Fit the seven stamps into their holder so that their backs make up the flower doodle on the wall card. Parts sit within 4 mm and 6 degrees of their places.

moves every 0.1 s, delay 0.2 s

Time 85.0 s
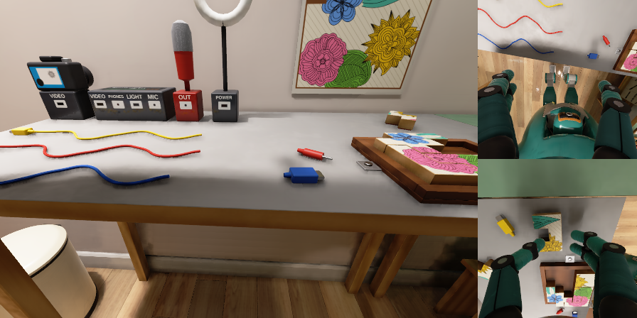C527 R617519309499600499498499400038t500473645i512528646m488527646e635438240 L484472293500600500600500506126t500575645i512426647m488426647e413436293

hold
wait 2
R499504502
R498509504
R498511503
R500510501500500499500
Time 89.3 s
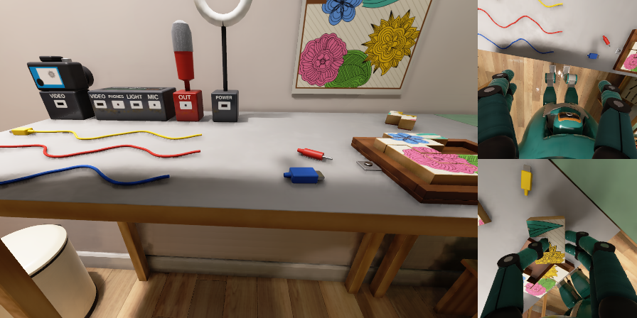C527 R609512311501600500562499421020t500480645i512517647m488517647e635438242 L484472293500600500600500506126t500575645i512426647m488426647e413436293

R488500499500483500500
R488500500500484500500
R487500501500484500500
R487500500500484500500
R487500500500483500500
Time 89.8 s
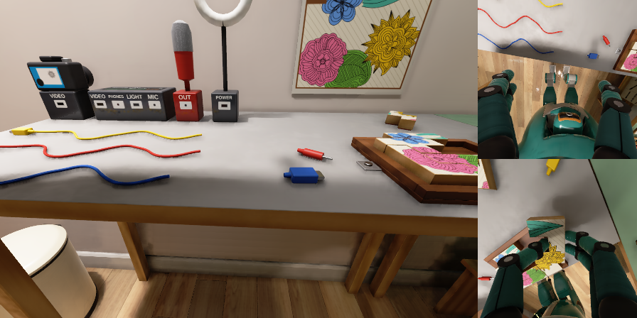C527 R603511310500600500583500444020t500480645i512517647m488517647e635440244 L484472293500600500600500506126t500575645i512426647m488426647e413436293

R488500500500483500500
R488501500500484500500
R487501500500484500500
R487501500500484500500
R487502500500484500500
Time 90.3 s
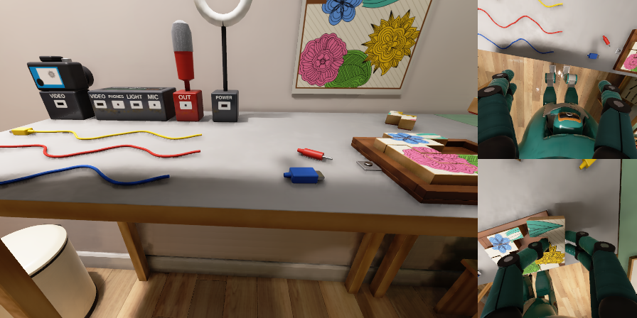C527 R596512310501600500596499473020t500480645i512517647m488517647e635442247 L484472293500600500600500506126t500575645i512426647m488426647e413436293

R487504500499486501500
R489512500499491501500
R493519500500497500500
R497515500
hold
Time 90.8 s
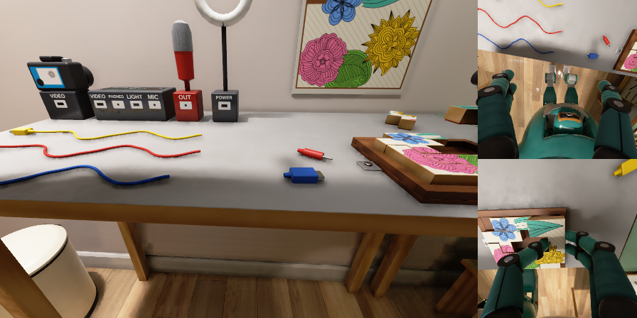C527 R589516311500600499600500496020t500480645i512517647m488517647e635445252 L484472293500600500600500506126t500575645i512426647m488426647e413436293

hold
hold
R500501500
R499503499500501500500
R499504498
R499504498
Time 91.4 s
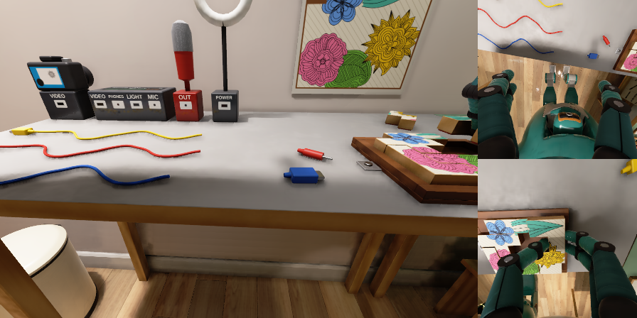C527 R589519311500600500600500495020t500480645i512517647m488517647e635447253 L484472293500600500600500506126t500575645i512426647m488426647e413436293

R500504499
R500504499
R500504500
R500504500
R499504500
